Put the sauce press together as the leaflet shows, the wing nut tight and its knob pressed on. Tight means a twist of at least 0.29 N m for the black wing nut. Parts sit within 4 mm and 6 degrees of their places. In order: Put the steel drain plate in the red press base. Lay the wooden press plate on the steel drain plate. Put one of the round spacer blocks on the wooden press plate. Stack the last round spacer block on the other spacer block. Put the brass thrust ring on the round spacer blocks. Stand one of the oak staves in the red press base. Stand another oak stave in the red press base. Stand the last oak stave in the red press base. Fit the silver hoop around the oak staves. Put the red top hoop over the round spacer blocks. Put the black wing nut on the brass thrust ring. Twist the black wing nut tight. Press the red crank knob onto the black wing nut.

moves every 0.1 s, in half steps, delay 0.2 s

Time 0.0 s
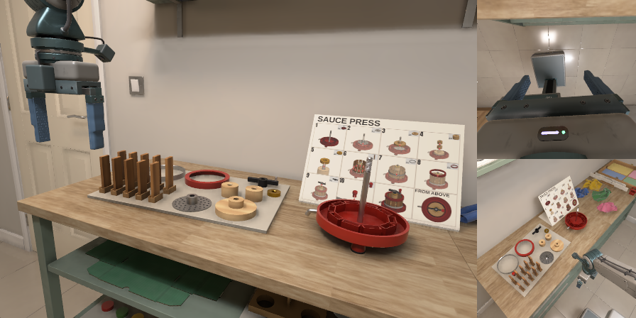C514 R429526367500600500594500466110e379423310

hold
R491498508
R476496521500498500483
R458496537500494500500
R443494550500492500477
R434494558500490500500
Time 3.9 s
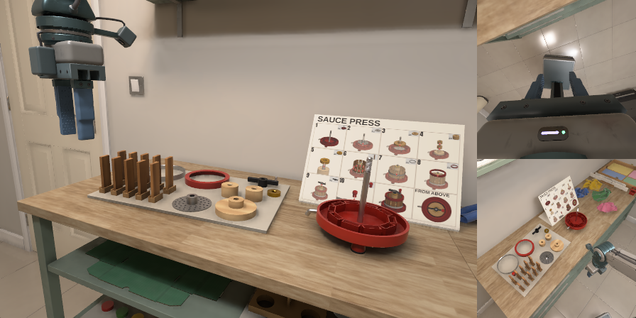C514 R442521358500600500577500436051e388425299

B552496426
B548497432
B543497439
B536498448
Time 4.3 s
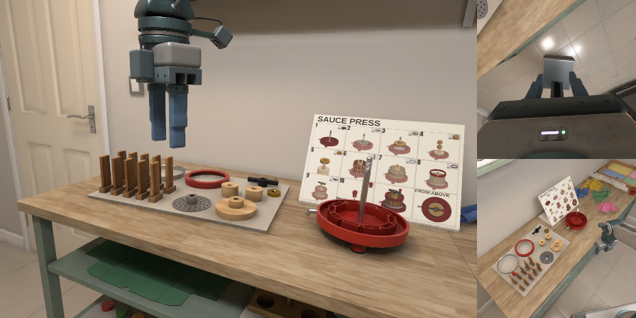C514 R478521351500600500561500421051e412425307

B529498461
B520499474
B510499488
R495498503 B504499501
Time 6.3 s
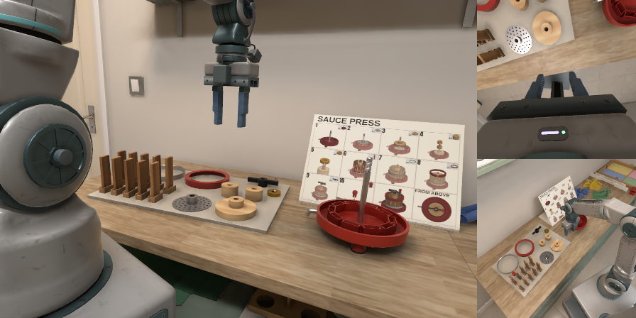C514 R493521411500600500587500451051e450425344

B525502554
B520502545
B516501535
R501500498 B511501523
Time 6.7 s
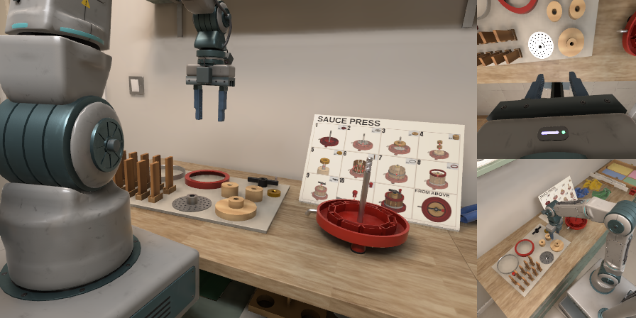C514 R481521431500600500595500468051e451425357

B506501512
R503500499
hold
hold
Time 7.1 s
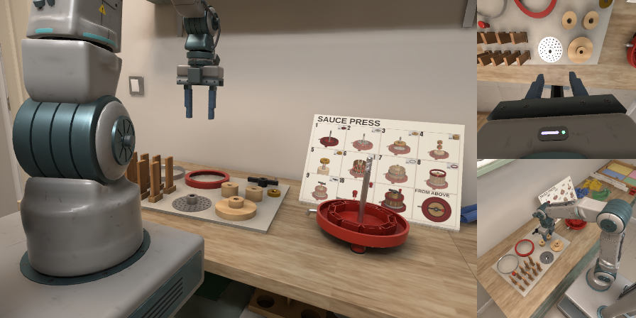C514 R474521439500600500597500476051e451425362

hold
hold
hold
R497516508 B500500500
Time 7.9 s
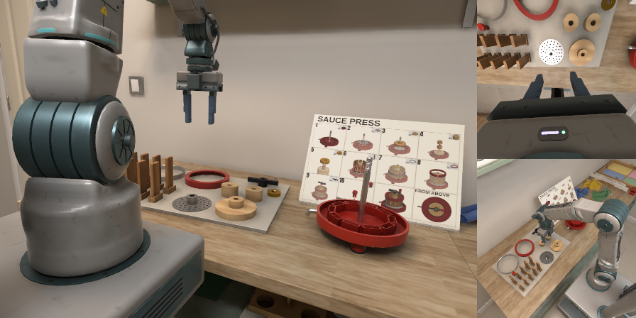C514 R474526441501600501597500476055e451426365

R490592535525498494500
R492590523530496491500
R492584512534496493504
R494576498536496493500
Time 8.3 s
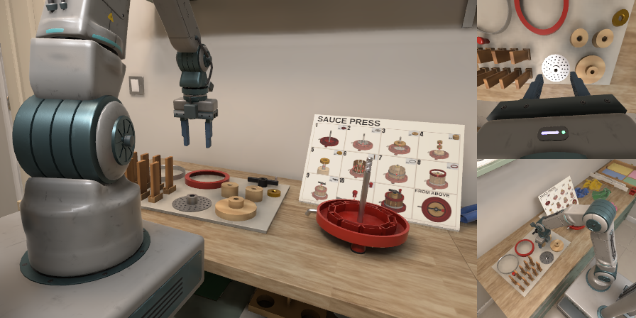C514 R471544449504599516597500478055e451428374

R496570486536496493500
R498560482534496493500
R498550480534496494500
R494540479529496495500
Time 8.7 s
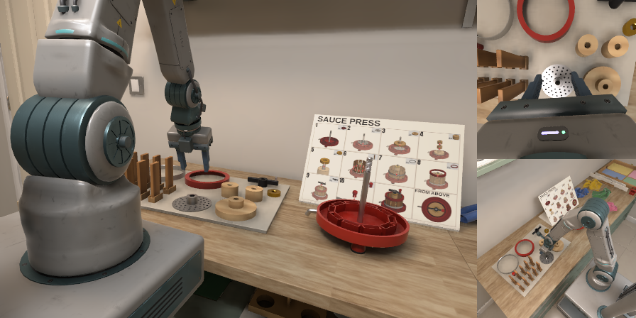C514 R470560448508591540598500481059e455431380

R492526485518496498500
R494512494
R499502497502500501500
hold
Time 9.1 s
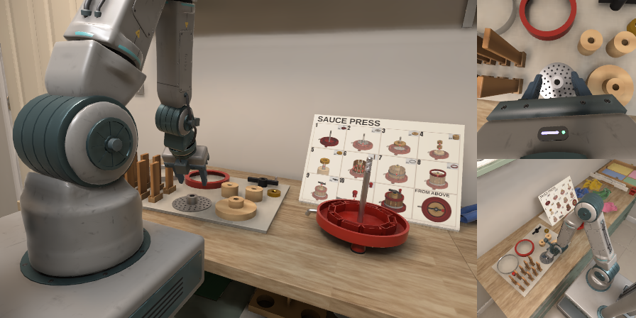C514 R469568445510583555599500483059e467435385

hold
R501504503500508500500
R504506501500516500500
R502510501501524498500
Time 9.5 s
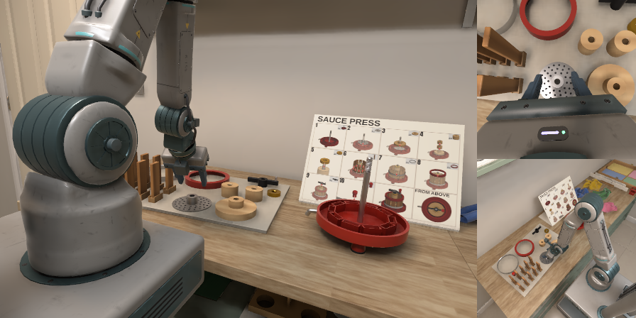C514 R469568444510582556598500482059e467435385

R499512497503530499500
R499512497503534499500
R502512494501536498500
R500514494501536498500
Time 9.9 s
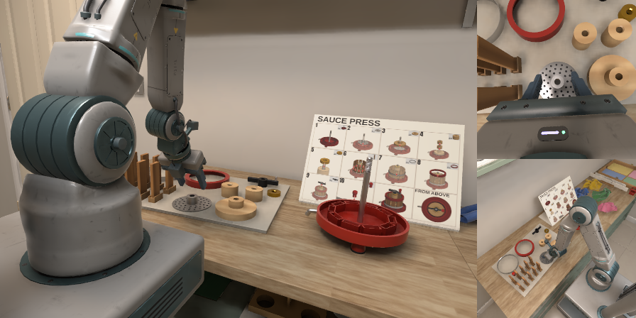C514 R469570444521582554593500464059e462437390

R500514494503536499500
R501512496503534499500
R501512496500532500500e482514521
R501514498500526500500
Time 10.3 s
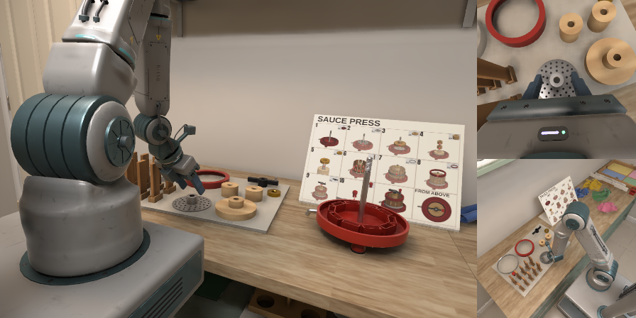C514 R469573443535581547580500440059e455439396

R501518498500518500500
R500524500
R500528500
R499520502
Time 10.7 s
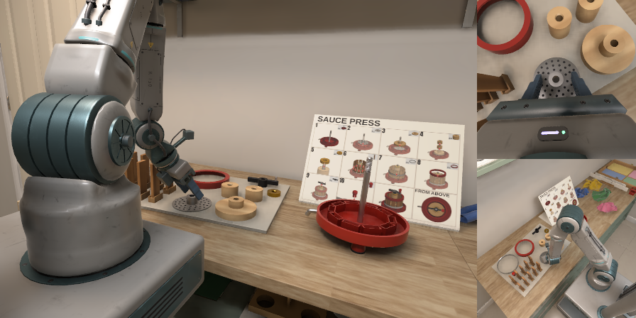C514 R470576443543581541569500428059e452442400

hold
R500500500
R500500500500500500460
R500500500500500500460
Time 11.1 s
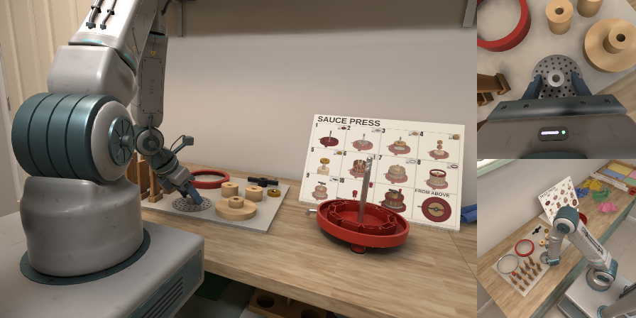C514 R469580443543581541569500428059e453446405

R500500500500500500460
R501500498500500500469
hold
hold
R504478499500502500500
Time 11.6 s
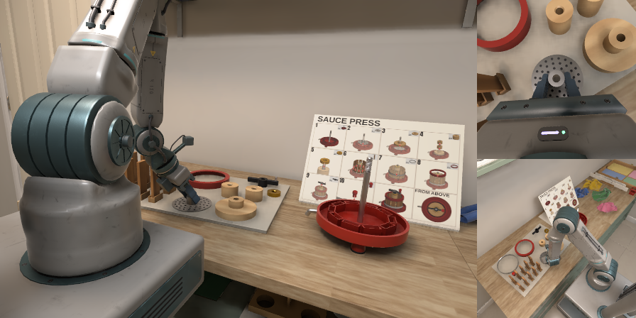C514 R469580443543581541569500428032e453446405

R513456500500504500500
R534436499503512499500
R556428498503520499500
R571430496500524500500
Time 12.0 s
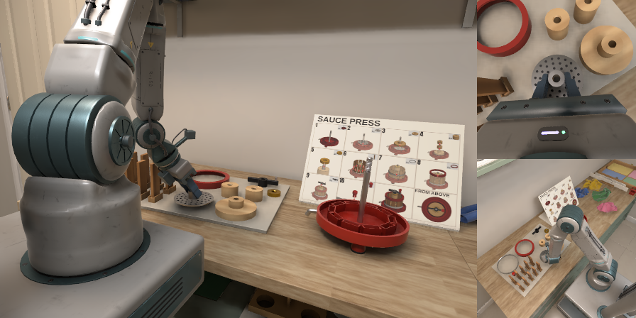C514 R471574443543581540567500426032e452442400

R580438495500524500500
R586446495500524500500
R585448497501524498500
R582452494501524498500
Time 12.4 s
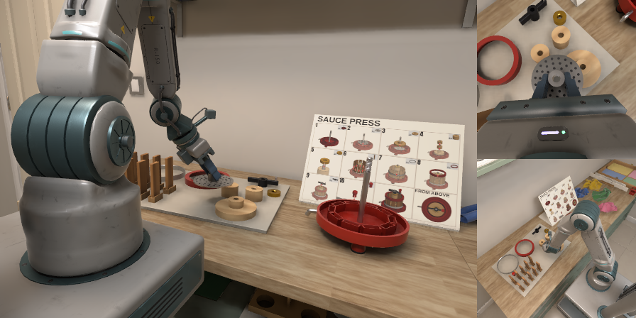C514 R487560442550581532553500415032e453434387

R577460492500520500500
R559470493500512500500
R540480494
R518488498
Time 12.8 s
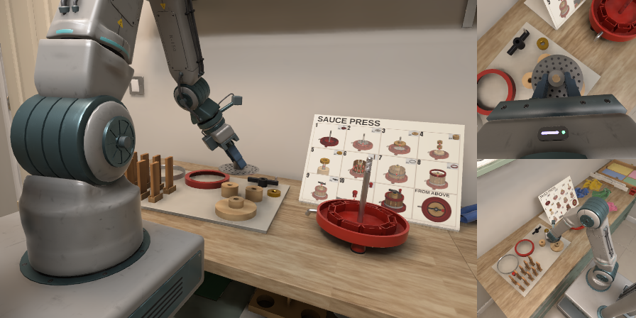C514 R504551440554581523539500408032e456431380

R506494500
R502496501
hold
hold
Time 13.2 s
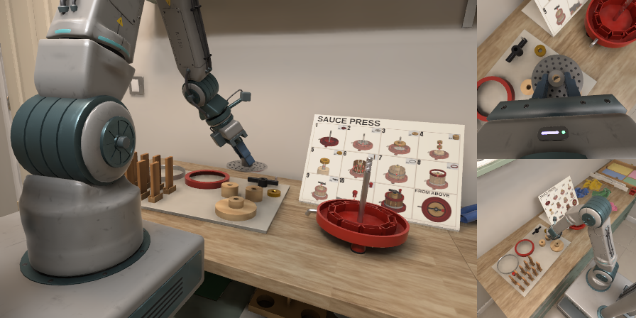C514 R508549440554581523539500408032e458430378

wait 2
R505488497
R515476494501502498500
R535468489501508498500
R558462484500512500500
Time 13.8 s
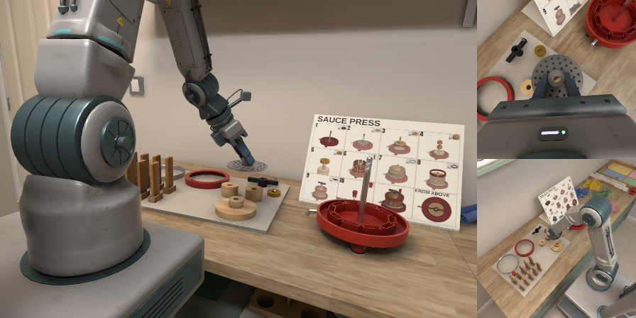C514 R509548440554581523539500408032e458430378

R578456480500516500500
R591452476500520500500
R595452469500522500500
R599454462501522498500
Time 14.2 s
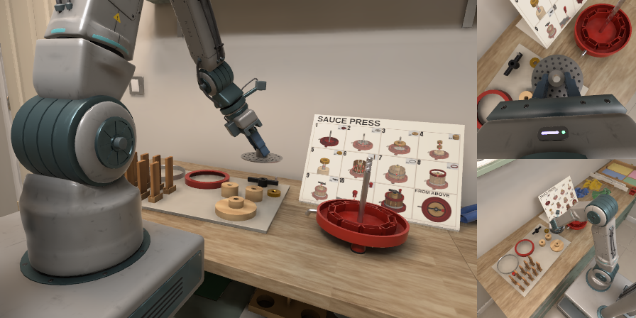C514 R520541437556581518531500405032e460429373

R600460460501522498500
R598468459500522500500
R597476457500520500500
R598480453501520498500
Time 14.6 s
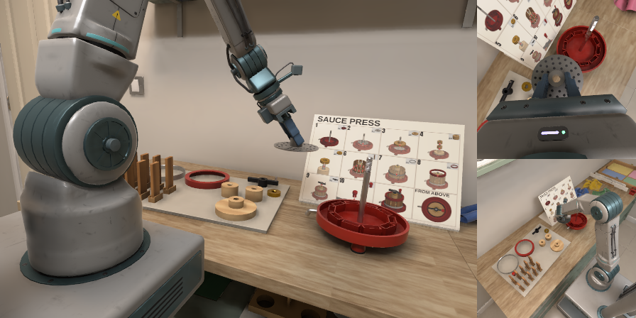C514 R541532429558581509515500401032e465429370

R597484450501520498500
R595490450501520498500
R586504453501518498500
R573514459500514500500
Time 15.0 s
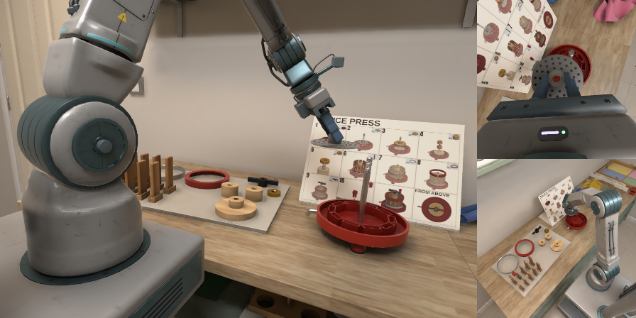C514 R563527419559581500499500400032e473431371

R545516473500508500500
R522512484
R507506492
hold
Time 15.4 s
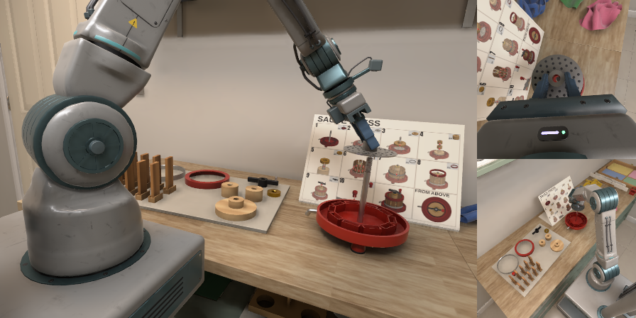C514 R578530411558581494489500401032e482435373

hold
hold
R498498499
hold
hold
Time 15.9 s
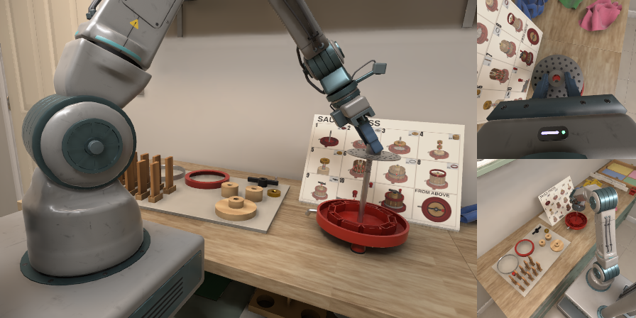C514 R579531410559581494489500401032e483435373

hold
R497500501
R497506501
R496510501
R496510501
R497508501
R500508500
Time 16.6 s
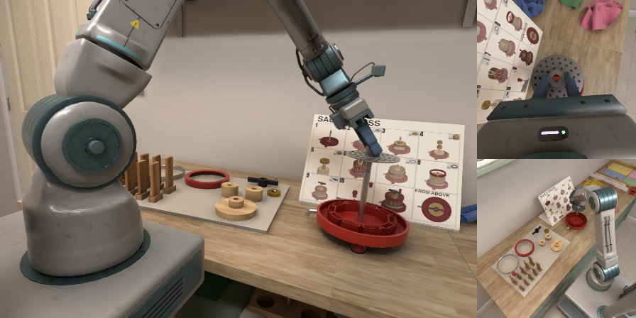C514 R579533410559581494489500401032e483435374

R501508498e498504512
R503510499
R503506499
hold
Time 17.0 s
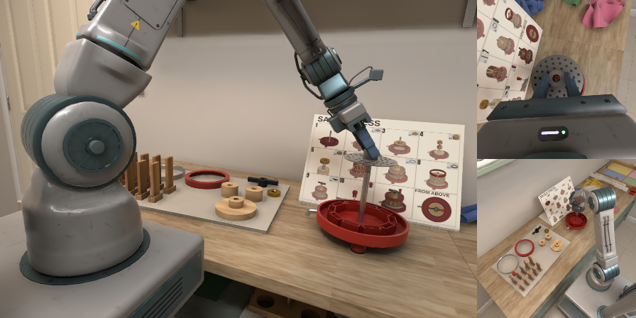C514 R578535410558581494489500401032e483436375

hold
R503520499
R503542499
R505562497
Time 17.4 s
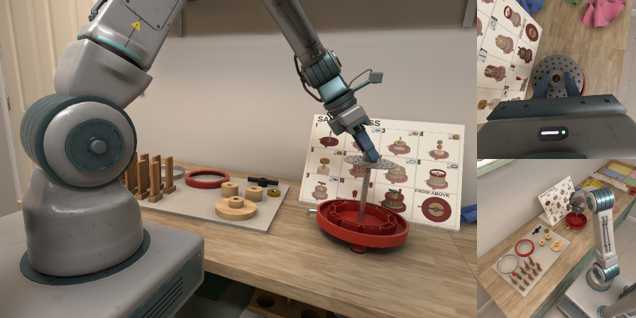C514 R578536410559581494489500401032e484436376

R505570497
R508576496
R508576496
R507576498e507548566
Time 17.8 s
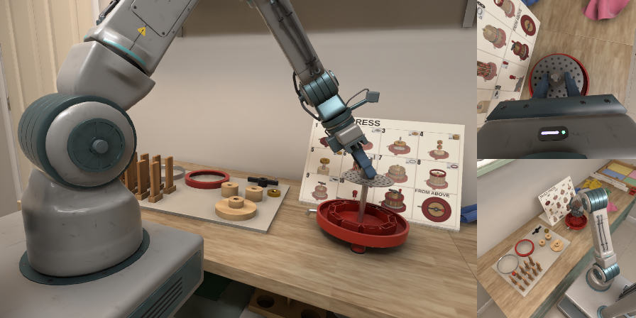C514 R578548410559581494489500401032e487441383

R506576500
R504564501
R504550501
R504536501
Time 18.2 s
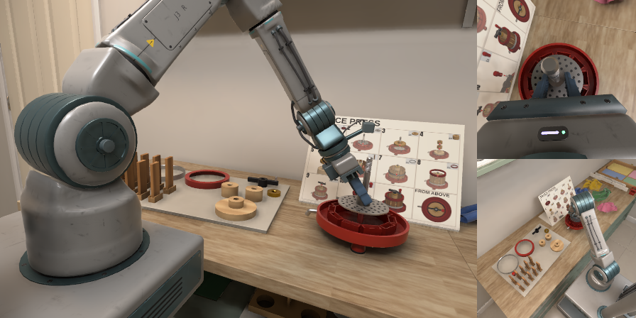C514 R578565410559581494489500401032e489451396

R504524501
R504510499
hold
hold
